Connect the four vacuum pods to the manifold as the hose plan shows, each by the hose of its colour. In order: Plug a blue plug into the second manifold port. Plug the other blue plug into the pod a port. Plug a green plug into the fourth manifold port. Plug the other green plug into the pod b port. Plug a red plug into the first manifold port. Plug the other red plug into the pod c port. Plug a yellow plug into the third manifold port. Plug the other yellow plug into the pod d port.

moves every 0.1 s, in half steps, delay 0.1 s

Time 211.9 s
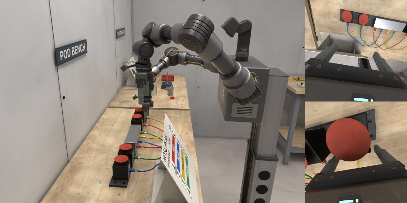C519 R491671659500600500509500600110e534570689 L491591522500600500515500599110e538516482

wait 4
R500498500
R502488500
R504476499498498498500
R506460501
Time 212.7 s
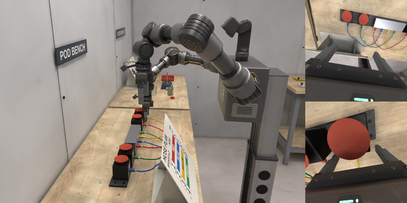C519 R491669659500600500509500600110e534569689 L491591522500600500515500599110e538516482

R506448503
R506434503 L502498500
R508426501
R510424501
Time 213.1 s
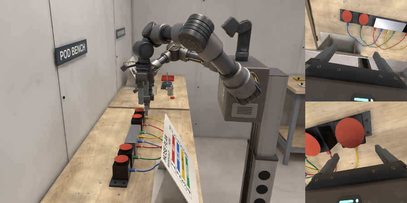C519 R492657660500600499509501600110e536562692 L491590522500600500515500599110e538516482

R512426502
R515424504
R517424506e523446507
R521424507
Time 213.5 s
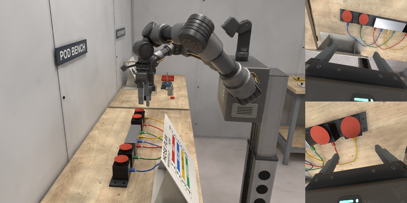C519 R494643660500600499509501600110e540552694 L491590522500600500515500599110e538516481

R523426507
R523426507
R523424509e533442502
R526422511e538434497
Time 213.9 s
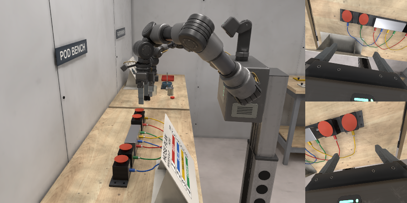C519 R499625662500600499509501600110e547542697 L491590522500600500515500599110e538516481

R528424510
R526434511
R521450509e528460498
R515464508
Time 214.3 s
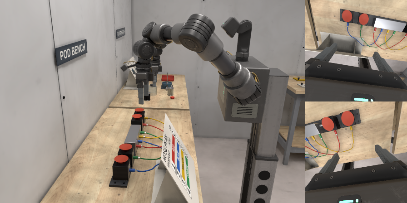C519 R505610664500600499509501600110e555530698 L491590522500600500515500599110e538516482

R511474505e517472494
R506488501
hold
R500500500
